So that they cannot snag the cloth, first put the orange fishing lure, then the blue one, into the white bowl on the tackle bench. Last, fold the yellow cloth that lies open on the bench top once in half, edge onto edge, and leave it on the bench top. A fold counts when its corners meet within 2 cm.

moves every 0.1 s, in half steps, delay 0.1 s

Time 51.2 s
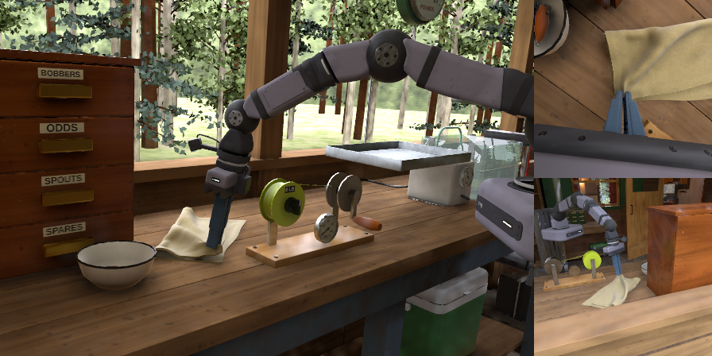C511 R476588505482598507534499594004e553487475

R496512464
R495512468500502500500
R496510470500502500500
R498506483
hold
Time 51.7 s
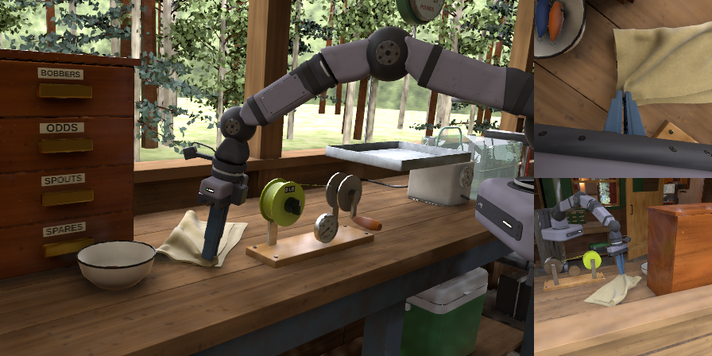C511 R475591496482598508536499593004e552486470

R500500500
hold
R502496500
R506480508
R511468515
R515484522
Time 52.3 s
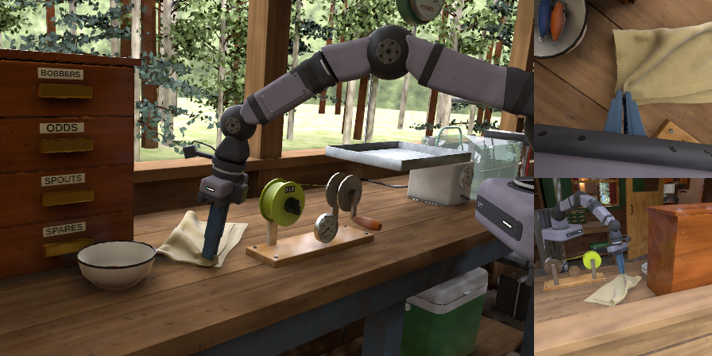C511 R475589496482598508536499593004e552485470

R517510526
R512528519
R505530507
R500518502
hold
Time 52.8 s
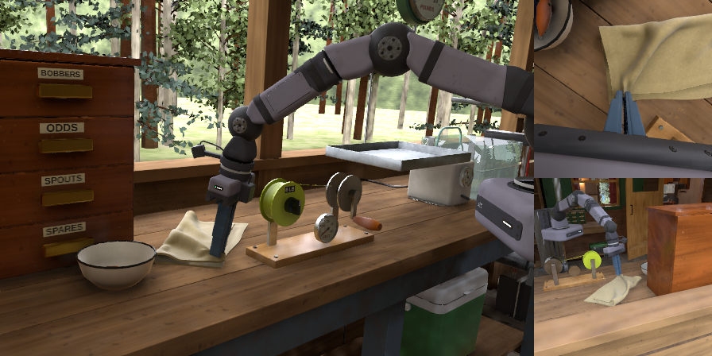C511 R479591501482598507536500593004e553484473

R500500500
hold
R500500500500500500518
hold
hold
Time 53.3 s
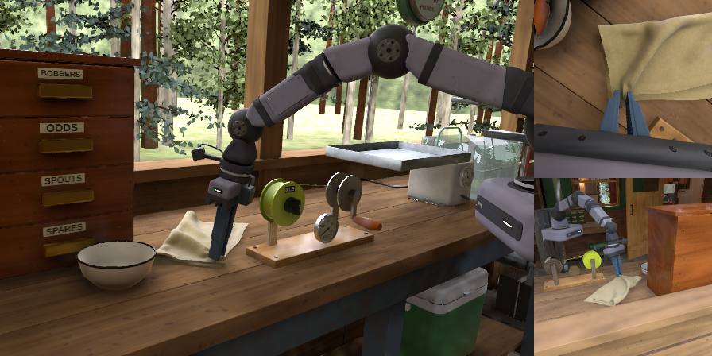C511 R478592501482598507536499593023e553485473

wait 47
R500496500
R499472504
R499450512
R501450541501500504500
R502462572504500511500
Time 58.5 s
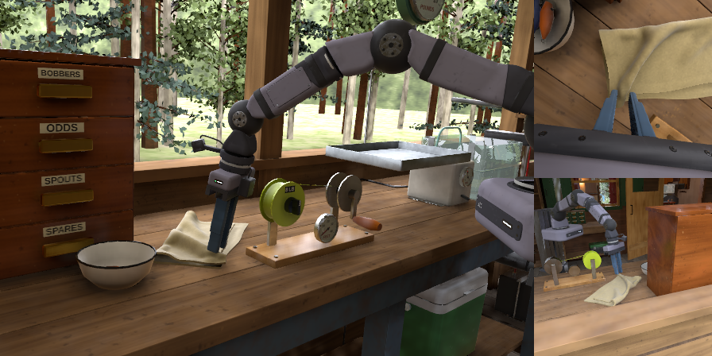C511 R478586502482598508536499593022e554482473

R501482593505500513500
R502496601505500513500
R503504605505500513500
R501502605505500513500
R503500605505500513500
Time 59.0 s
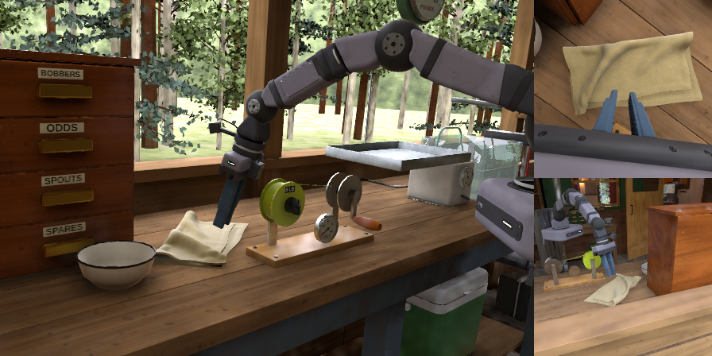C511 R479581527471595511536500593022e559482484

R502498607505500515500
R501500605505502515500
R500502598507502514500
R502516574506500510500
R501530548503500507500
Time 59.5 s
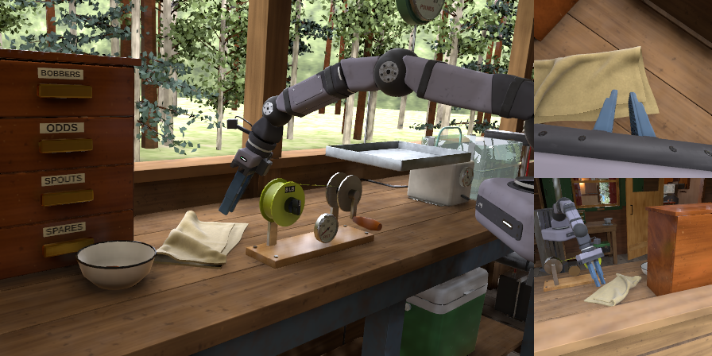C511 R480582556459590516536500593022e563495497

R499538524
R498536510502500502500
R500522502
hold
hold
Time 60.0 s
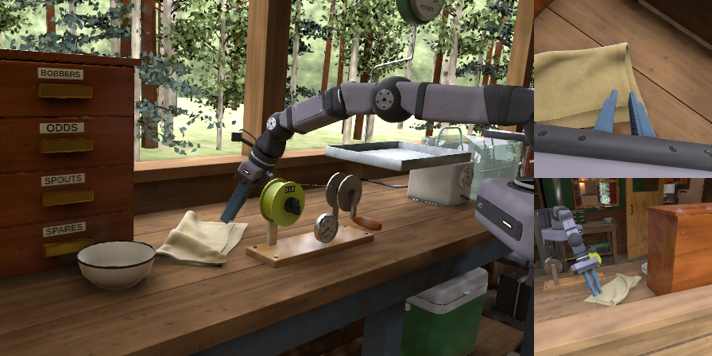C511 R480590562456588516536500593022e564506500

hold
hold
R498504500
R498508500
R498508500
R498508502
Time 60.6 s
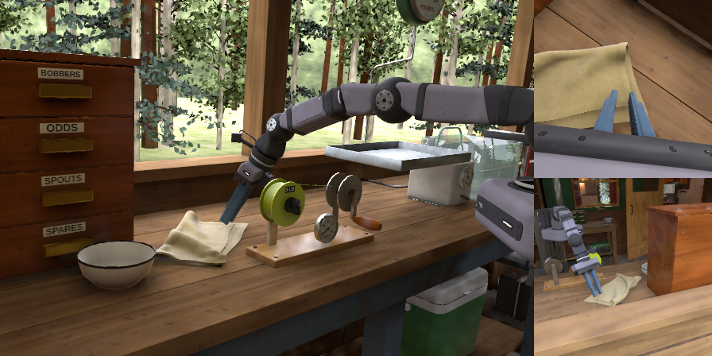C511 R480590562456588517536500593022e564507500

R500508500
R500508500
R500508500
R500512500
R500512500
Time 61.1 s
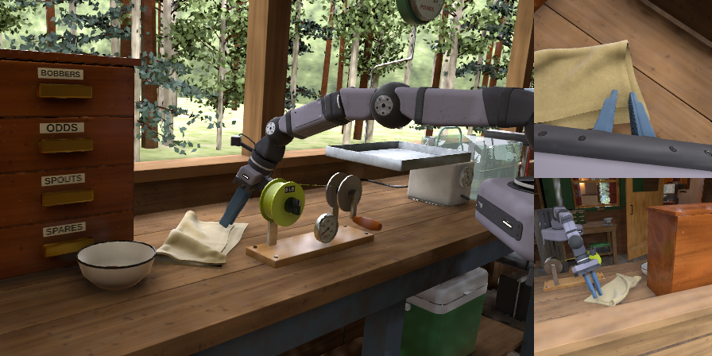C511 R480593562456588517536500593022e564509500

R500514500
R500500500
hold
hold
hold
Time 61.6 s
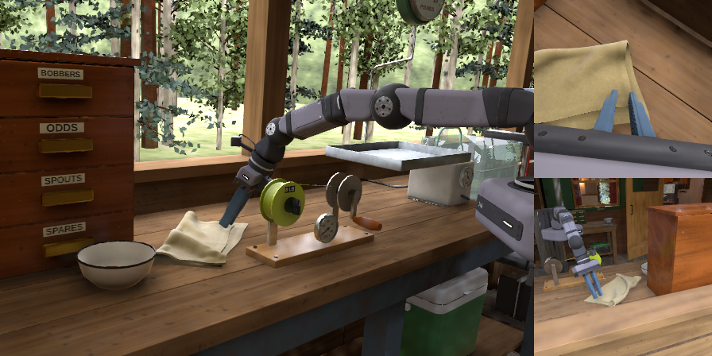C511 R479593562456588517536500593022e564510500

hold
hold
hold
R500504500
R500506500
hold
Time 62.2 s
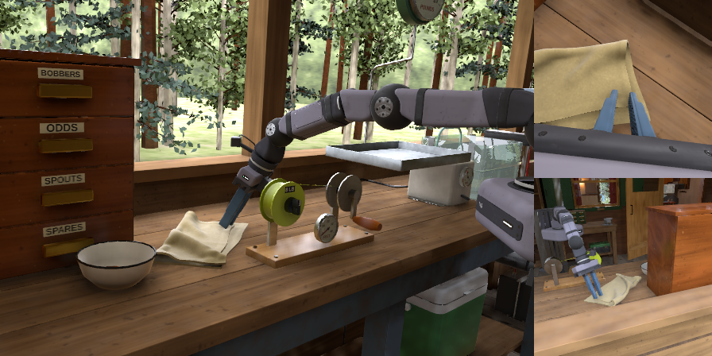C511 R479593562456588517536500593022e564510500

R500504498502500500494
R499504496
R497506493500500500493
R496506491
R496504489498500498495
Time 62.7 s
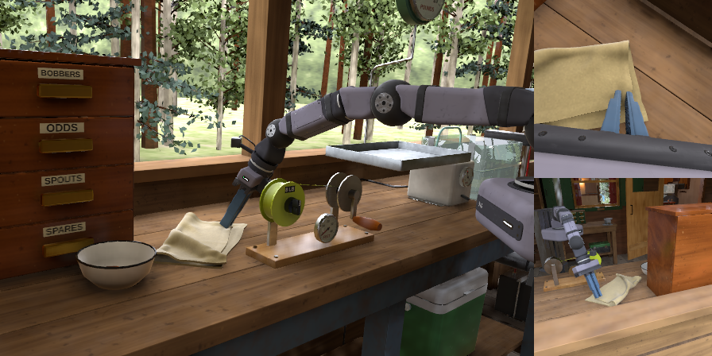C511 R479593562456588518536499593009e564508500

R496506489498500498495
R498506491
hold
hold
R500506498498500500490
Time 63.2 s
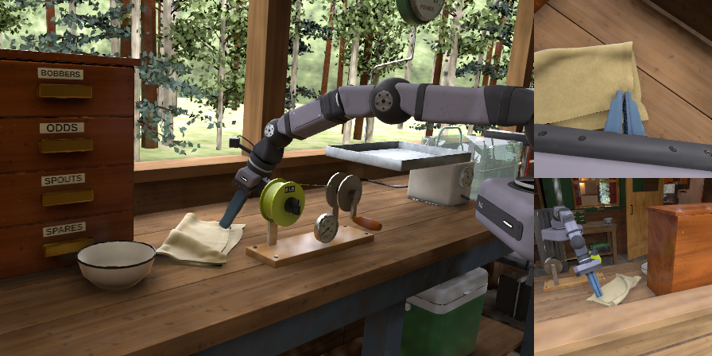C511 R479593561456588518536499593004e563507499

hold
hold
R506480499
R512458501
R518444504
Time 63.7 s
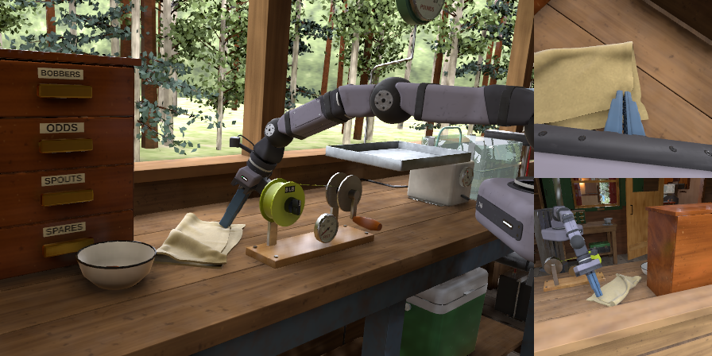C511 R479592560456588517536500593003e563505499

R525450508
R533478516
R538510523
R529526525
R518532519
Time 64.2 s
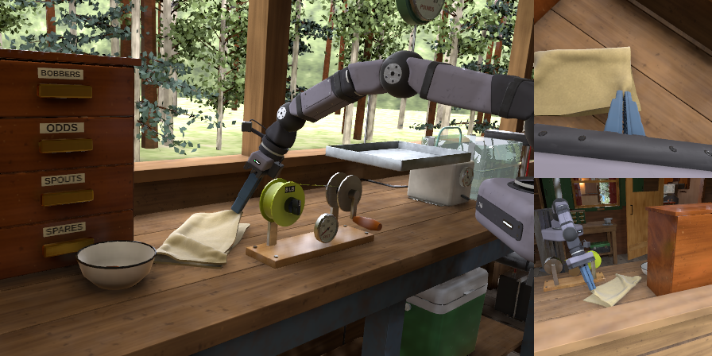C511 R487584564456588517536500593003e567494501

R508534512
R502530511
R501518506502502500500
R502506502
hold
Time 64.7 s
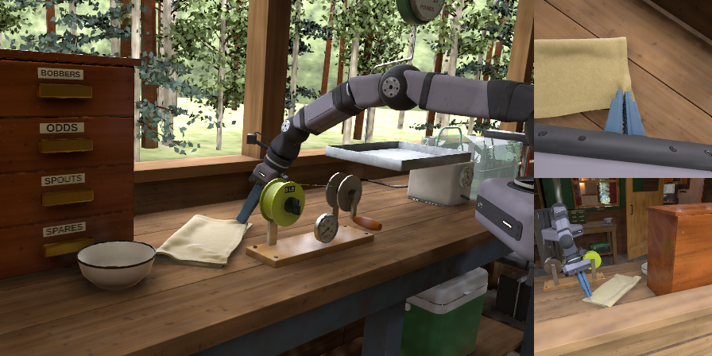C511 R489592567456588517537500593003e568500503

hold
R506484501
R512474501
R514492501
R510520500
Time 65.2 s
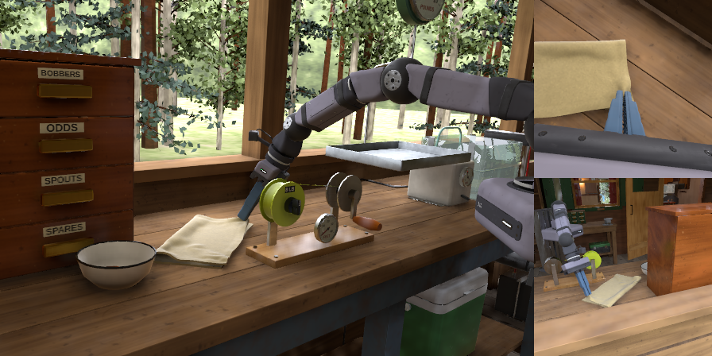C511 R490588567456588518537500593003e569496503

R504522501
hold
hold
hold
hold
